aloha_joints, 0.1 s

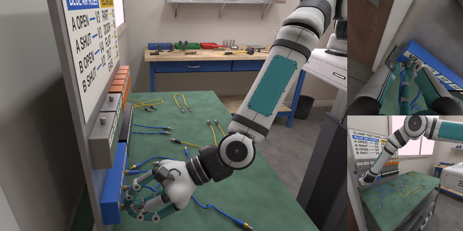R joints -41 73 68 63 -33 68, 752 446 128, 86 10 -50, -4 -96 -27, 6, tips 0 -8 145, 7 -1 146, 3 9 146, -9 13 146, -13 -7 145. Torso joints 849. Base. Camera 662 797 520, 0 -90 -45, -100 -1 1
[-0.720, 1.270, 1.193, 1.102, -0.580, 1.185, 0.04, 0.000, -0.008, 0.145, 0.007, -0.001, 0.146, 0.003, 0.009, 0.146, -0.009, 0.013, 0.146, -0.013, -0.007, 0.145, 0.849, 0.000, 0.000, 0.000]

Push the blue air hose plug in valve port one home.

[-0.718, 1.270, 1.189, 1.117, -0.576, 1.171, 0.17, 0.000, 0.017, 0.126, -0.027, 0.009, 0.113, -0.016, -0.022, 0.114, 0.012, -0.016, 0.117, 0.019, 0.007, 0.119, 0.849, 0.000, 0.000, 0.000]
